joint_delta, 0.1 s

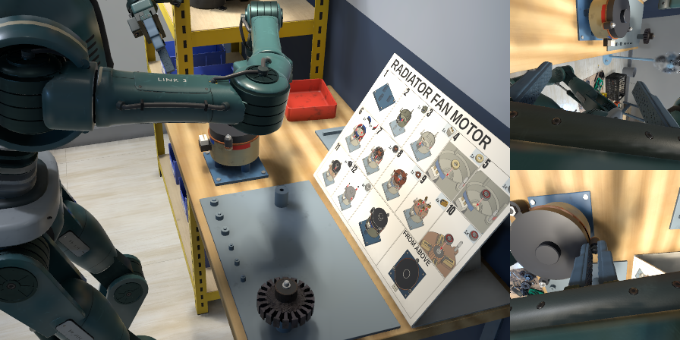R joints 82 9 -85 84 -99 93 157, 456 30 120, 0 1 -100, 99 14 1, 9. L joints 127 113 -132 134 -60 63 -173, 289 247 178, 19 -79 -59, -24 -62 75, 110. Torso joints 433. Base. Camera 139 -965 711, 24 78 -57, 96 -29 1

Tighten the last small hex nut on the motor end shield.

R500502500503500500502515 L500500500500500500501500 B500500500
